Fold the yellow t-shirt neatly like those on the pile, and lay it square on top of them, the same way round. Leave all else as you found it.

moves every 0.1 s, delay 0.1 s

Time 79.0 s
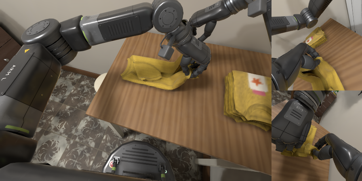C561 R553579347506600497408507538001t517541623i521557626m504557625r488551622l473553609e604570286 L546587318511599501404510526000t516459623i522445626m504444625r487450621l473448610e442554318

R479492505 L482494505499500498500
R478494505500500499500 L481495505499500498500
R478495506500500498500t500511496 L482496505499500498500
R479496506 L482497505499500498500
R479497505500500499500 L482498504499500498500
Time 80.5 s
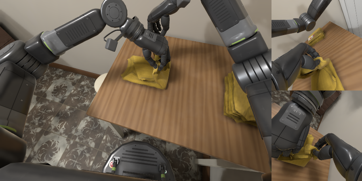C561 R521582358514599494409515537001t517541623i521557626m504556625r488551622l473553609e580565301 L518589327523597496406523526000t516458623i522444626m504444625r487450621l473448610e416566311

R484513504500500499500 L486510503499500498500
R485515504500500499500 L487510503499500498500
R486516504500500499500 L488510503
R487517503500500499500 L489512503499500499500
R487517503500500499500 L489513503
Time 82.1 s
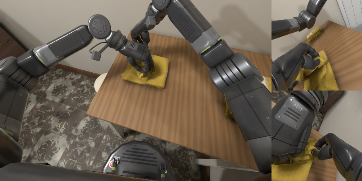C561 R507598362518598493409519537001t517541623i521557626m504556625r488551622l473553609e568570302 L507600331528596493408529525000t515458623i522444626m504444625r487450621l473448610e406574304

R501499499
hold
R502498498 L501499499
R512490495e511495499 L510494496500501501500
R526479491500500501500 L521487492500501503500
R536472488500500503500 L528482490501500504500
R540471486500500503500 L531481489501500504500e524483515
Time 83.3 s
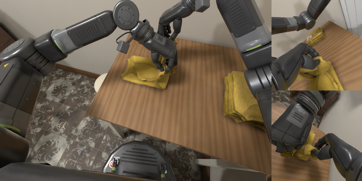C560 R533581354511599495408512538001t517541623i521557626m504556625r488551622l473553609e590568296 L527590325518598495405518526000t516458623i522445626m504444625r487450621l473448610e424564314

R525498491500500501500 L521499492501500502500
R518503493 L515503494501500501500
R511506495 L509506496
R499509499 L500508499500500499500
R488513503500500499500 L492509501500500498500
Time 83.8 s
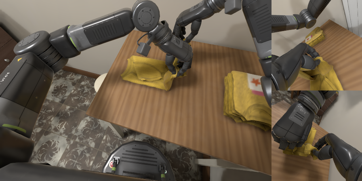C560 R545581350509600496408510538001t517541623i521557626m504556625r488551622l473553609e599570290 L536591321514599496405514527000t516458623i522445626m504444625r487450621l473448610e433562316

R479517506499500498500 L484511504499500497500
R473519507499500497500 L479513506499500496500e478512494
R469521508499500497500 L475515507499500495500
R467522509499500497500 L474515507499500495500
R466521510499500497500 L475514507498500496500
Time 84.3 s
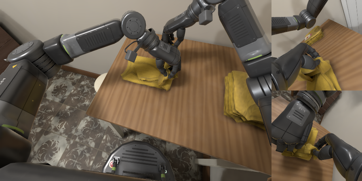C561 R534590353513599494408514538001t517541623i521557626m504556625r488551622l473553609e591573293 L528597324520598495406520526000t516458623i522445626m504444625r487450621l473448610e424568313

R467521509499500497500 L475514507498500496500
R468521509500500497500 L476514506499500496500
R468521509500500497500e473500508 L477513506499500496500
R470518508500500498500e474498507 L480510506499500497500
R474514507500500499500 L482508505499500498500
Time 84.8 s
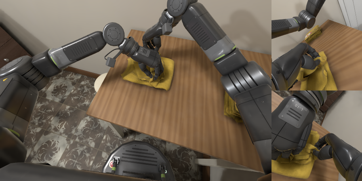C561 R518602358518598492409520537001t517541623i521557626m504556625r488551622l473553609e576574299 L517605327527596493408528526000t516458623i522444626m504444625r487450621l473448610e412576306

R484509504 L489504503
L496501500500500499500
hold
hold
hold
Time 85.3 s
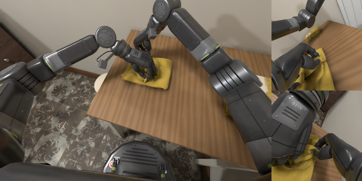C561 R509608361520598491410522537001t517541623i521557626m504556625r488551622l473553609e570574301 L510608329531595492409532525000t516458623i522444626m504444625r487450621l473448610e409578303

R497501500 L498502500500500501500
R494504502501500500500 L495504501
R493505502 L494505501500500501500
R494503501t500511496 L495503501
R496501500501500501500t499507498i499494498m500497499r499502500l500502500 L496501500501500501500t501491497i499507497m500503498r500499500l500498500
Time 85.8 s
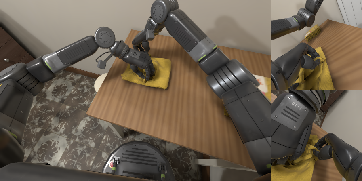C561 R507609362520598492410521537001t517541623i521557626m504556625r488551622l473553609e568575301 L509610330530595491408531525000t516458623i522444626m504444625r487450621l473448610e408579303

R498499500501500503500t499499500i499499499m500501500r499506500l500506500 L498499500501500502500t500500499i499501499m500500499r500494500l500495500
R499498500501500504500t498493501i500504500m500504500r500507499l500509500 L499498500502500504500t500508502i499495500m500495500r500489500l500493500
R498498500502500504500i500502500m500502500r500506500 L499498500502500506500t499507502i499497500m500497500r500493500
R498498500502500504500t499489500i500508500m499507500r500509500l500508500 L498498499502500507500t500512502i500491500m500492501r500491500l499490500e502488506
R498497499502500504500t500497500i500502500m500502500r500504500l500503500 L498497500502500507500t500504500i500498500m500498500r500498500l500495500
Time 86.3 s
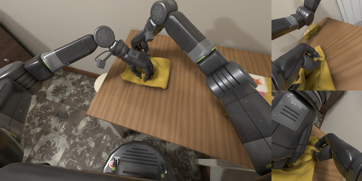C561 R505610362515599494409516537009t515535624i521559625m504559625r487558621l473561609e568576300 L507610331524597494407525526008t515464624i521441626m504441625r487441621l473441610e408577304

R498496499502500504500t500494500i500506500m500507500r500507500l500507500 L498496500502500507500t500507500i500494500m500494500r500493500l500493500
R498495500502500505500t500498500i500502500m500503500r500503500l500503500 L499495499502500507500t500501500i500499500m500499500r500498500l500498500
R499493500502500505500t500493500i500508500m500508500r500508500l500508500 L500493499502500507500t500506500i500494500m500494500r500493500l500493500
R501491499502500504500t500498500i500502500m500502500r500502500l500502500 L501490499502500507500t500501500i500499500m500498500r500499500l500498500
R503487498501500504500t500493500i500506500m500506500r500506500l500506500 L502486498502500507500t500506500i500494500m500493500r500494500l500493500
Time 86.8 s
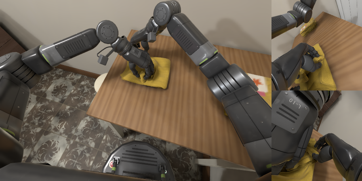C561 R504608363507600498408507538024t515527624i521566625m504567625r487567621l473569609e570578299 L505608331511599497404512526023t515472625i521434626m504435625r487434621l472432610e409571307

R505484498501500504500t500497500i500502500m500502500r500502500l500502500 L505484496502500506500t500501500i500499500m500499500r500499500l500499500
R508482497502500503500t500493500i500507500m500506500r500507500l500507500 L508482494501500506500t500506500i500494500m500494500r500494500l500494500
R513481496501500503500t500498500i500502500m500502500r500502500l500502500 L512482493501500505500t500502500i500499500m500499500r500499500l500499500
R521482494501500504500t500494500i500506500m500506500r500506500l500506500 L519482491502500504500t500507500i500494500m500494500r500494500l500494499
R528485492502500504500t500498500i500502500m500502500r500502500l500502500 L524485489501500504500t500501500i500499500m500499500r500499500l500499499
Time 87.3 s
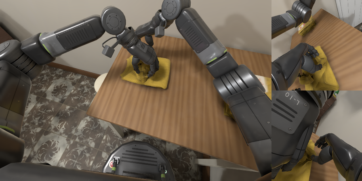C561 R507600362500600500407500538039t515520624i521574626m504574625r487574622l472577609e575578298 L508600329500600500404500526035t515478625i521428626m504428625r487428621l472426610e415564311

R532490490502500504500t500494500i500505500m500505500r500505500l500505500 L528489488501500505500t500506500i500494500m500494500r500494500l500494500e528486511
R531493490501500504500 L528493489501500504500t500506500i500494500m500495500r500494500l501495500e527488509
R520497493 L518496492501500502500m500495500l501495500
Ll500498500
hold
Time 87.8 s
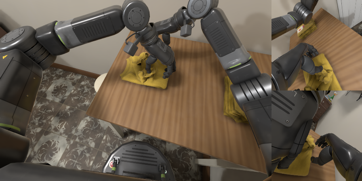C561 R521595359493600503408493538050t515514624i521579626m504580625r487580622l472582609e586581293 L520596325493600502404493526050t515486625i521421626m504421625r487420621l473419609e426558316

hold
hold
hold
R502498504501500501500t501499500i500502500m500501500r500502500l500502500 L501499502500498502500t500499500i500501500m500501500r500501500
R503498510t501498500i500503500m500502500r500503500 L500500506501496503500t500498500l500501500
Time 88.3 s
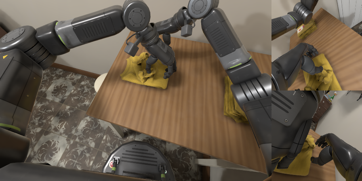C561 R521595358494600502408493538051t514514624i521579626m504580625r487580622l472582609e587580293 L520596324493600502404493526051t515486625i521420626m504420625r487419621l472418609e427558316

R504499514501500501500t500497500i500503500m500503500r500503500l500503500 L500500508501495504500t500499500
R504499516501500502500 L501501508501495504500r500502500l500502500
R505499517501500502500t500497500i500503500m500503500r500503500l500503500 L501502508501494505500t500495499i500503499m500502499
R505499517501500502500i500502500 L500504509501493505500t500498500i500502500m500502500r500502500l500502500
R505499517501500502500t500496500i500504500m500504500r500504500l501501500 L500505509501493505500t500496500i500503500
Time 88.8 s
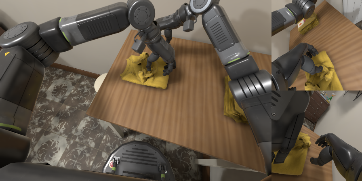C561 R523595367491599504408490538057t515510624i521583626m504583625r487584622l472586609e584578295 L520597329485599502403485517047t515484624i521422625m504421625r487421621l472420609e430555316

R504499516501500502500t500498500i500502500m500502500r500502500l500501500 L500506508501493505500t500499500i500501500m500501500r500502500l500502500
R504499514t500497500i500503500m500503500r500503500l500501500 L500507507501493506500t500497500i500502500
R503498511501500501500l500502500 L499508506501493506500t500501500i500501500m500501500
R502498505 L499508504501494504500i500499500
Rl500501500 L499510503501495503500t500501500i500499500m500501500
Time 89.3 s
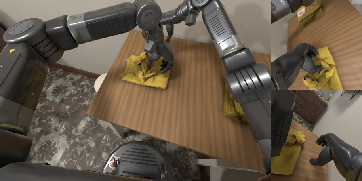C561 R525595375488599505408487537065t515507624i521587626m504587625r487588622l472589609e580574298 L520600333476597501403476505041t515480624i521425625m504423625r487424621l472422609e434554317

L499512503501496503500
L498512503500497503500i500501500
L498511501500498502500
R499499499 L499510500500498501500
L500506500
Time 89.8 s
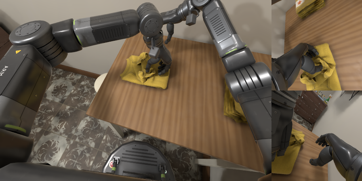C561 R525595376487599505408486537067t515506624i521588626m504588625r487589622l472590609e580574298 L519607336469595499405469497042t515482624i521425625m504424625r487424621l472422609e436556317

hold
L499499499
hold
hold
hold
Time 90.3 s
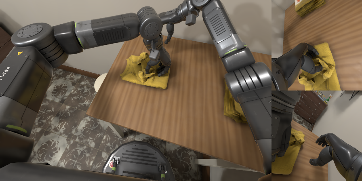C561 R525595376487599505408486537067t515506624i521588626m504588625r487589622l472590609e580574298 L519609336469595499405469496042t515482624i521425625m504424625r487424621l472422609e436557317

L499498499
R499499500
hold
R499498499
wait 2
L498499498500503500500
L497500497500506499500t500498500i500501500m500502500r500502500l500502500e498498500
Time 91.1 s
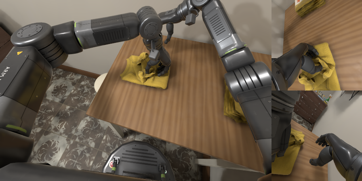C561 R525595376487599505408486537067t515506624i521588626m504588625r487589622l472590609e579574298 L518609336469595499405469496042t515482624i521425625m504424625r487424621l472422609e436557317

L497500496500508499500t500496500i500502500m500501500r500506500l500506500
L497499496500508499500t501490498i500505499m500502499
L497500495500508499500t501485497i500508499m500504499r500505500l500505500
L497500495500508498500i500507499r500503500
L497499496500508498500t500492498i500505499m500504500r500503500l501503500
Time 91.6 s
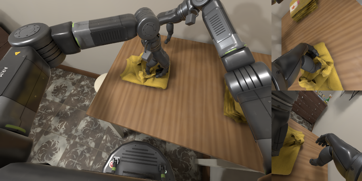C561 R525595376487599505408486537067t515506624i521588626m504588625r487589622l472590609e579574298 L517609334471596503405471510024t516469622i521432624m504428624r487430621l472429609e434557317

L497499496500509499500t500495499i500504499m500504500r500504500l501503500
L497500496500509499500i500504500l500503500
L497500496500507499500t500497500m500503500r500503500l500503500
L497500497499504499500t500497500i500503500m500503500r500503500l500503500
L498500499t500497500i500503500m500503500r500503500l500503500
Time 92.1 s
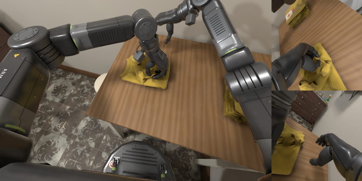C561 R525595376487599505408486537067t515506624i521588626m504588625r487589622l472590609e579574298 L516610332474596507407473525011t516462621i521438624m504433624r487435621l472433609e432558316

L498500500500500500500t500497500i500503500m500503500r500503500l500503500
Lt500497500i500503500m500503500r500503500l500503500
L498499499t500497499i500503499m500503499r500503500l500503500
L498499500t500497499i500504499m500503500r500503500l500503500
L498500500t500497499l500503500
